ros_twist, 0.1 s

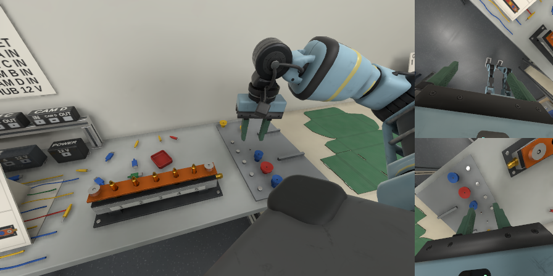R 384 -390 145, 0 0 -100, 66 75 0, 40. L 399 290 291, 0 0 -100, 0 -100 0, 110. Base. Head -40 40. Camera 189 -55 442, 59 -49 -64, -64 -77 0

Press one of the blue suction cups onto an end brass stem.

right_twist: {linear: {x: -0.024, y: -0.138, z: -0.100}, angular: {x: 0.01, y: 0.00, z: 0.62}}
right_gripper: {position: 0.040}
left_twist: {linear: {x: 0.000, y: 0.000, z: 0.000}, angular: {x: 0.00, y: 0.00, z: 0.00}}
left_gripper: {position: 0.110}
cmd_vel: {linear: {x: 0.000, y: 0.000}, angular: {z: 0.00}}
head: {pan: 0.00, tilt: 0.00}
